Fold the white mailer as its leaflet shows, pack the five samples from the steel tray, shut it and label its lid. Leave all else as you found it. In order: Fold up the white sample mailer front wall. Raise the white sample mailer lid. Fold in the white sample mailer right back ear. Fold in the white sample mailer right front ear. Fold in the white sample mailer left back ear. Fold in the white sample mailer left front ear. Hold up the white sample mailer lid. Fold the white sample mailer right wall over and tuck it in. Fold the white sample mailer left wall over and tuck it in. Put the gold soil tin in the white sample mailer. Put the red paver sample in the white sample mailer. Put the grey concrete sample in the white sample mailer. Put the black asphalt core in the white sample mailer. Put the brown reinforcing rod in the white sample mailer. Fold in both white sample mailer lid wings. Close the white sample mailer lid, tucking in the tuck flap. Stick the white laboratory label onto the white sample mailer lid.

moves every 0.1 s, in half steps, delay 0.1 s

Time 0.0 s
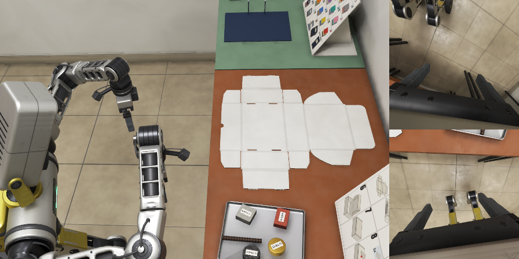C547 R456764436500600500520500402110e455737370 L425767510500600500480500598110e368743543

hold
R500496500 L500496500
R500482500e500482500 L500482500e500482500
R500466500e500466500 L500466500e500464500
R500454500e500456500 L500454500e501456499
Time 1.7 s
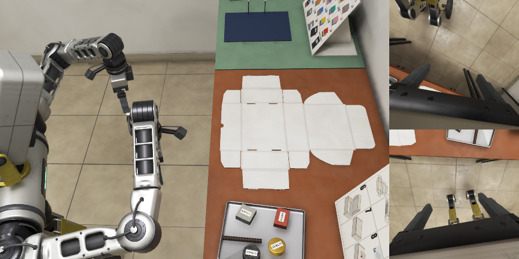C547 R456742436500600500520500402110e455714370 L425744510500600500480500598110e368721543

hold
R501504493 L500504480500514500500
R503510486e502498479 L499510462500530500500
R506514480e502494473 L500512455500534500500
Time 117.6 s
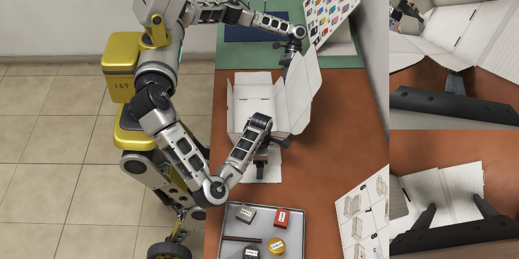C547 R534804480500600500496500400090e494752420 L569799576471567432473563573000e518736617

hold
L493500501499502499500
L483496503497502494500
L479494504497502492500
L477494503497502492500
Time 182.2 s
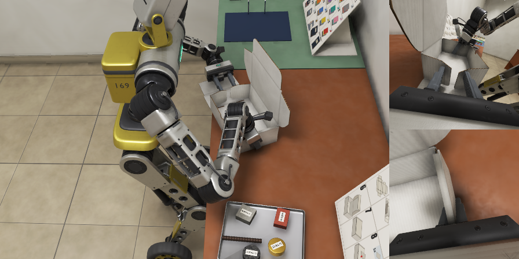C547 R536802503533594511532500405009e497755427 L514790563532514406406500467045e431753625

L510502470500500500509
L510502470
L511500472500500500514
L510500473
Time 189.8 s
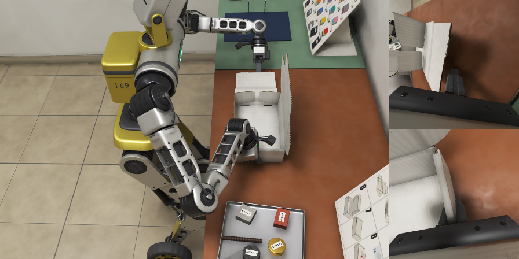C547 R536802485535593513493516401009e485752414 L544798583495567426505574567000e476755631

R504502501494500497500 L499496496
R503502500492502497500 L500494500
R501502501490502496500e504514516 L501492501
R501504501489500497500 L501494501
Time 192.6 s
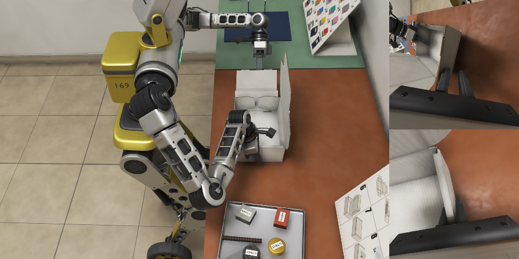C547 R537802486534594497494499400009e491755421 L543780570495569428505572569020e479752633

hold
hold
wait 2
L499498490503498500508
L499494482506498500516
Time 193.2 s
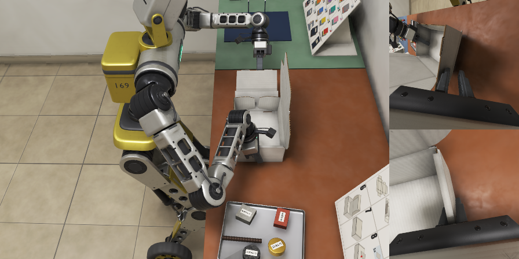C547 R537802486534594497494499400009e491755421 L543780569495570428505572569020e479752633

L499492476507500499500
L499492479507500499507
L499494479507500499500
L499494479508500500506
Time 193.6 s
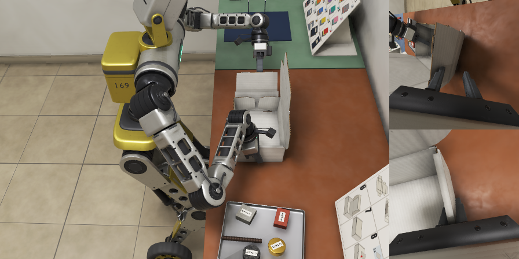C547 R537802486534594497494500400009e491755421 L543778565496573432505568573043e481752632

L499494479508500500500
L499496479508500500506
L497496477508500500500
L499496479510500499507
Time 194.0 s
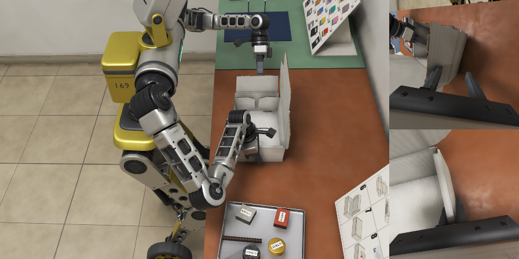C547 R537802486534594497494499400009e491755421 L542777560496578437505563578054e485753630

L499496479510500499500
L500496477510500499500
L500496477508500500500
L500496480510500501500
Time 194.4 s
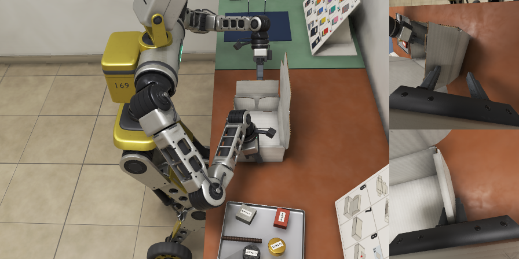C547 R537802486534594497494499400009e491755421 L542776555497582443505557582061e489753628

L500498480511500500500
L500498477510500499505
L499500476508500500500
L499502476508500500500
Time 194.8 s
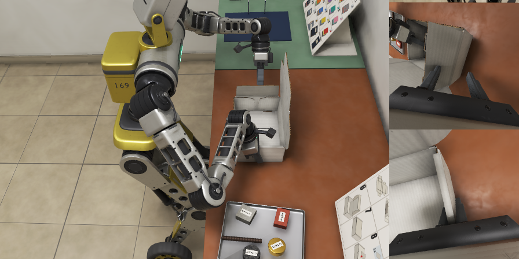C547 R537802486534594498494500400009e491755420 L542776551498587450505550586066e495754624

L499504476508502500500
L499506476508502500500
L499510479508500500500
L500514480507500499500
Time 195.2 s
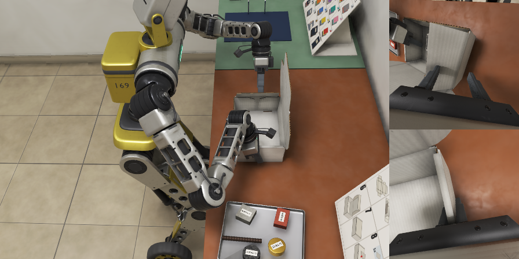C547 R537802486534594498494500400009e491755420 L542777547497590456505544590066e499755620

L499516482506500500500
L500518483506500500500
L499520484506500500500
L500522486506500500496
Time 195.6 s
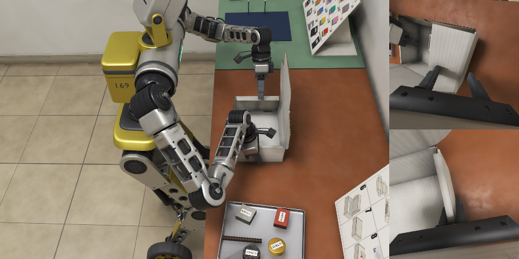C547 R537802486534594497494500400009e491755421 L541780543498592461506539592066e501757616

L500522489506500500500
L500522492506500500500
hold
hold
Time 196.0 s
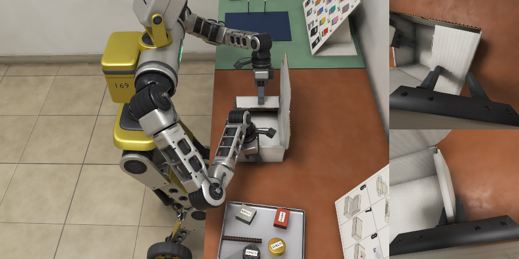C547 R537802486534594497494499400009e491755421 L541785541498593464506536593062e501758614

L500504500
hold
hold
hold
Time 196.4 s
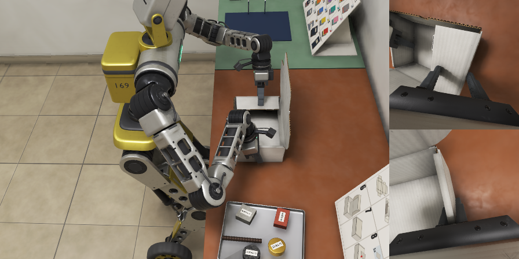C547 R537802486534594497494499400009e491755421 L541785541498593464506536593062e501758614

L500504500
L500510500504500501500
L499514501506500500500
L499514501507502499500
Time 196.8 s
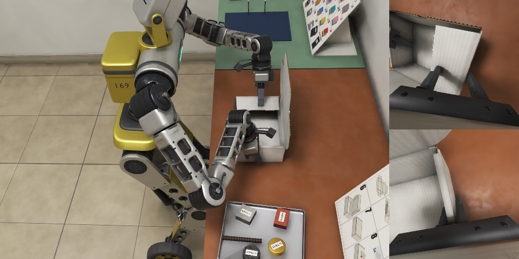C547 R537802486534594497494499400009e491755421 L541786541498594466506534594062e502758614

L499516501508502500500
L499514501508500500500
L500514503508500500494
L500514503508500500500
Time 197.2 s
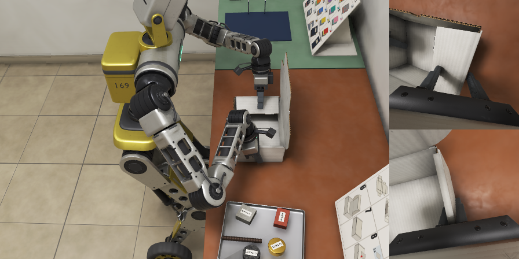C547 R537802486534594497494499400009e491755421 L541789541498596472506528596061e502758613

L500514503508500500500
L501514501508500500494
L501514501508500500500
L500516500508500500500
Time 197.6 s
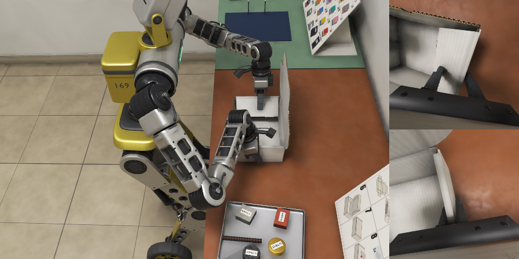C547 R537802486534594497494499400009e491755421 L541791542499598478506522597051e503759611

L501518501510500499493
L500516503510500496500
L500516500509500494497
L500516503510500493493
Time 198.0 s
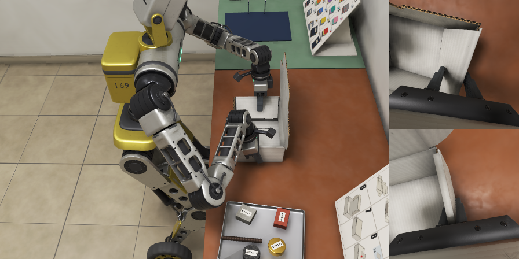C547 R537802486534594497494499400009e491755421 L541793543502599486507514599042e504759610

L500516503510500490493
L500516503509500486493
L499516504509500483500
L499514504507498482493
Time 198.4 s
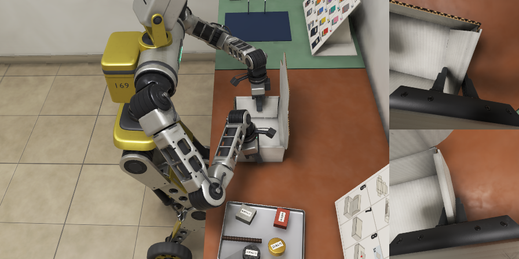C547 R537802486534594497494499400009e491755421 L541796544512599493507506600032e503759610

L500512506507498482500
L500512503506500480493
L500510506503500480500
L501514507503500483500
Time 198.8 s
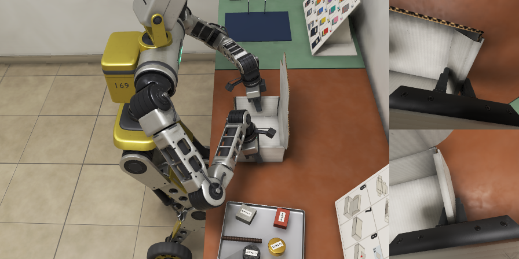C547 R537802486534594497494499400009e491755421 L541797545526596497507502600024e501760612

L501518510503500486500
L503524511504500487493
L501528513503498489504
R501502501500500500500 L504502501503500506500
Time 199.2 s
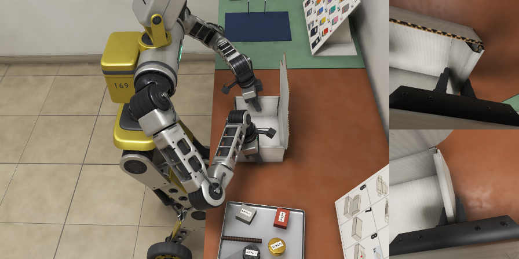C547 R537802486534594497494500400009e491755421 L541796545537593495507503600024e498760615

L504502501506500511500
R503502500 L504502499504500504504
hold
hold
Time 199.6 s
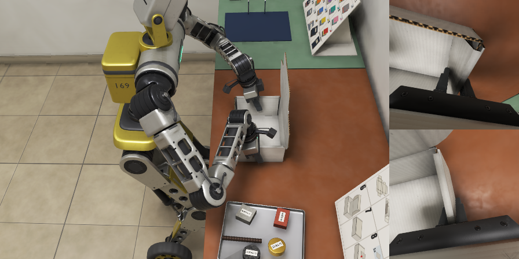C547 R537802486533594498493500400009e491755421 L542796545533594496506502600023e499760613

L500502500
R500502500499500499495 L501502501506500500500
L501500504
R500504500 L503500506507500499490
R500506500 L501500507
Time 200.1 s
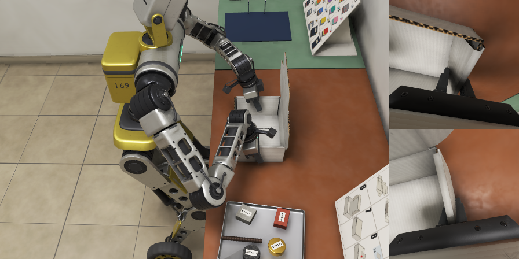C547 R537802486533594497493500400009e491755421 L542796546533594497507501600023e500760613

L501500510
R500508500
L501502507507500499490
L501502507507500499490
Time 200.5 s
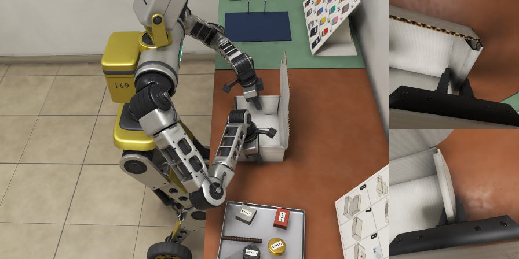C547 R537802486533594498494500400009e491755421 L542796546533594497507501600020e499760614

L501502507507500499490
L501502504507500499491
L503504503504500499492
L503504503504500499493
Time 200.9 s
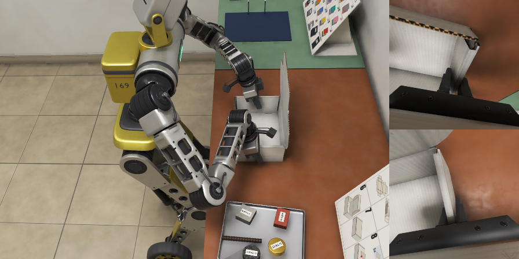C547 R537802486533594497494500400009e491755421 L542796547533594498507500600014e499760614

L501504501506500500493
hold
hold
L501504501
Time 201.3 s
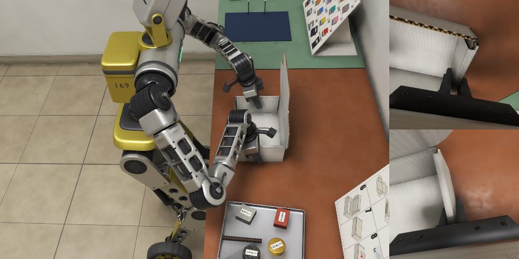C547 R537802486533594497493499400009e491755421 L542796547533594497507500600013e499760614

hold
L503504500506500500514
L503506497506500497510
L503510497504498496500
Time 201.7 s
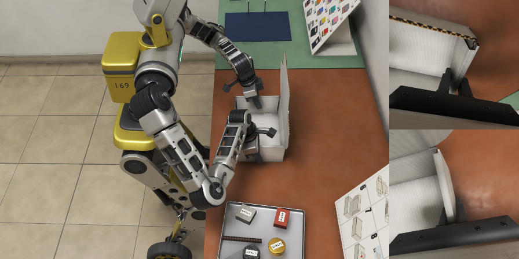C547 R537802486533594497493500400009e491755421 L542796547534594499507499600027e499760614

L500512500503498494500
L499514499500500494500
L499514499500500494500
L499514501
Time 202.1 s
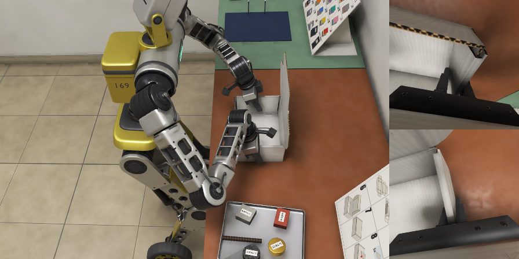C547 R537802486533594497493500400009e491755421 L542799546538593500506498600022e498761614

L499512501500500497500
L500512503
hold
L500504503501500501492
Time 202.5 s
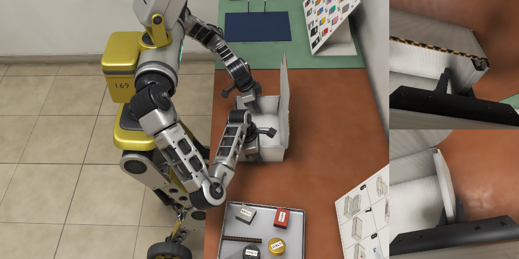C547 R537802486533594497493500400009e491755421 L542800546540592499506499600022e497761614

L500504503501500501493
hold
hold
L501504504503500500491
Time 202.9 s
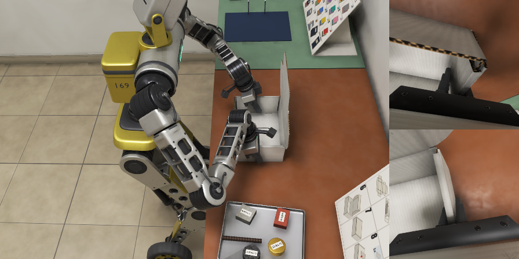C547 R537802486533594497494499400009e491755421 L542800546539592498506499600018e497761615

L501504504503500500491
L501504504503500500491
L500504500503498500494
L500504500503498500495
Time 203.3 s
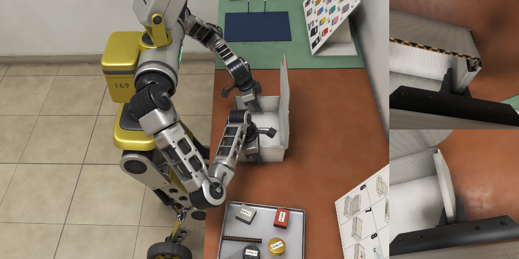C547 R537802486533594497493499400009e491755421 L542800547539592498507499600009e496761616

L501504499503498500495
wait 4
L500502497503500500507
hold
L500504497
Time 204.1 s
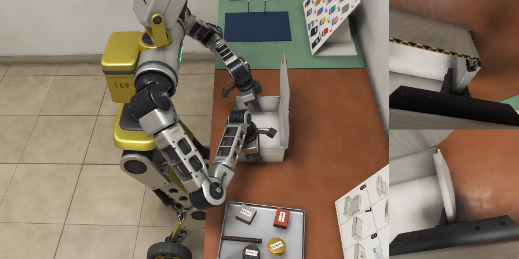C547 R537802486533594497493499400009e491755421 L542800547539592498507499600009e496761615

L500506497
L500510497
L500512497
L499514499
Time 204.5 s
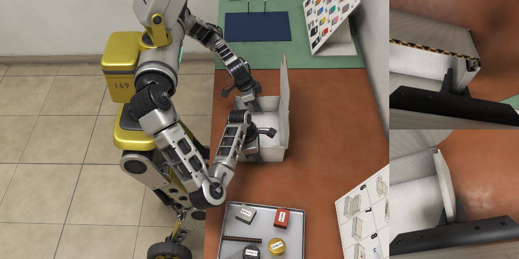C547 R537802486533594497493499400009e491755421 L542800547539592498507499600009e496761615

L500516500503498500507
L499518499
L499520499
L499520499
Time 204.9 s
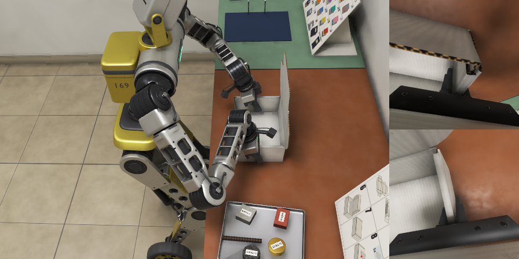C547 R537802486533594497493499400009e491755421 L542801547540592498507499600010e496761615

L499520499
L500522500
L500524500
L500524500
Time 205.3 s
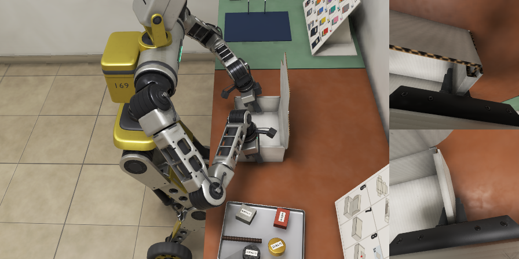C547 R537802486533594497493499400009e491755421 L542802547539592498507499600009e496761615

L500526500
L500530500
L500532500
hold
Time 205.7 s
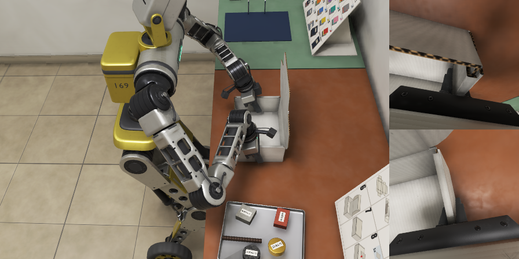C547 R537802486533594497493499400009e492755421 L542802547539592498507499600009e496761615

hold
hold
hold
L501530499
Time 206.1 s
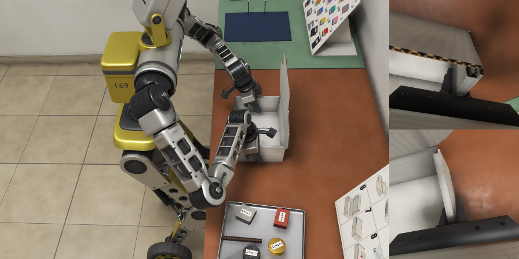C547 R537802486533594497493499400009e492755421 L542802547539592498507499600009e496761615

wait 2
L497520500
L494508503
R501504499 L496504501
R506500497 L501500501503500497500
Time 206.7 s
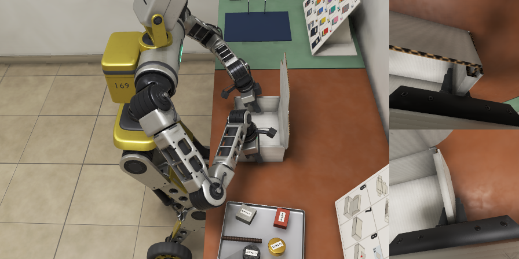C547 R537802486533594498494500400009e491755421 L541802547538592499506499600009e496761615

R511500497 L510498499
R520498497 L518498499
R527500496 L527498499
R535500496 L534498500
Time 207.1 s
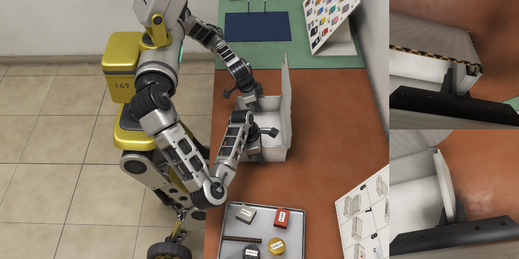C547 R540802486534594498494500400009e493754421 L544802547539592499506498600009e497761614

R541500496 L538498499e521490490
R544500496 L542500497
R542500495 L542500497
R538500496 L540500500
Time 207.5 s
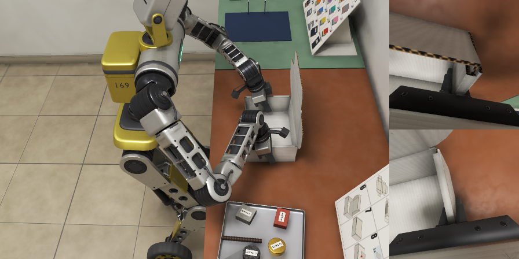C547 R549802485534594498494500400009e496753423 L553802547538592499506498600009e502759612

R533500496 L533500499
R524500496 L527502499
R517502497 L517502500
R508504500 L508502503
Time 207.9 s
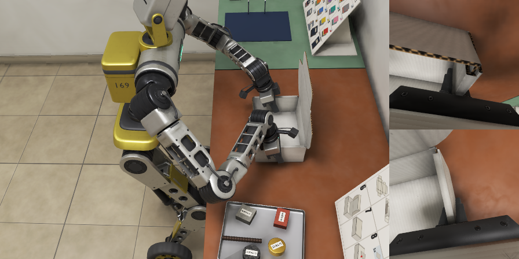C547 R555802485534594498494500400009e499752425 L559802546538592499506498600009e504759610

R504504499 L504504501
R501504499500502500521 L503504500501500499521
R501502499 L501502501
L501500501
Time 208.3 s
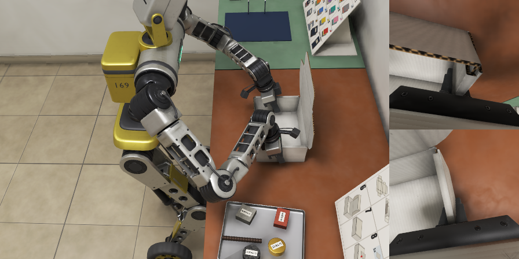C547 R555802485534594498494500400030e499752425 L559802546538592499506498600030e504759610

R501504499
hold
hold
R494486500 L490470499
R489466500 L482436498
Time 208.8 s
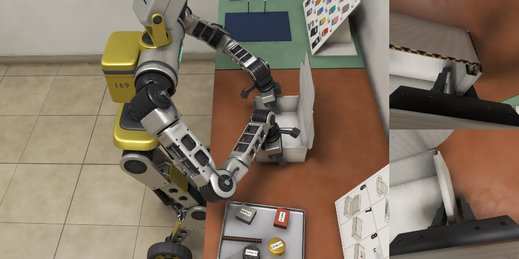C547 R555802485534594497493500400030e499751424 L559801546538592500506498600030e504759610

R487456501e504494496 L480420500
R489456503e504494499 L482424501
R489458503e507490499 L486428503499498501500
R492456500e510488499 L490434504496496504500
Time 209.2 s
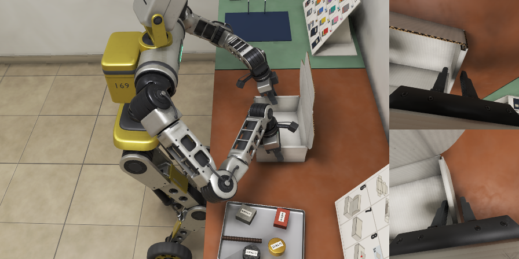C547 R553791485534594497493500400030e500749423 L555782547539592499506498600030e508755610

R494456500 L496456510489492514500e514480509
R496456501 L500478514482486521500e508472525
R494456503 L500486520479482524500e500476528
R493458499499500501505e516478496 L500486520477482525500e496480527
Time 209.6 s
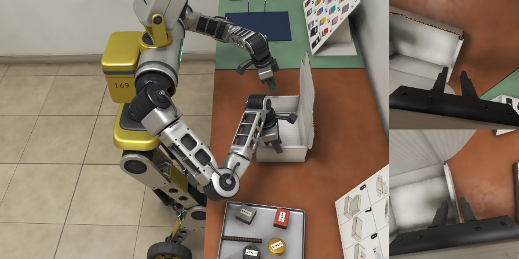C547 R551783485534594497494500400030e502747423 L554776549529595493498508600030e510750614

R490472482500500506500e503476480 L501486518477482525500e493486524
R487488465501500507505 L503486520477482525500
R486496458501500507500 L501486518477484525500
R485496456501500507504 L501484518479484524504e491490517
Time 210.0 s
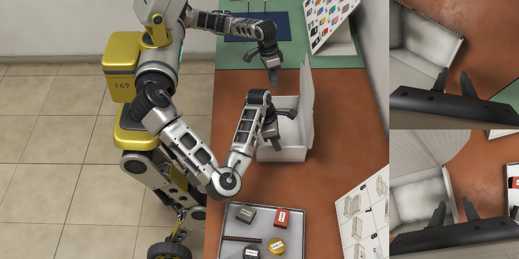C547 R549778480531595498493500400040e501742418 L554773553512597479481523595030e508748618

R485496456500500508500 L501484518479482524500e493488518
R486496455499500507505 L503482517479482524500
R487496456499500507500 L503484517479484524500
R486496458501500507505 L504482518479484524500
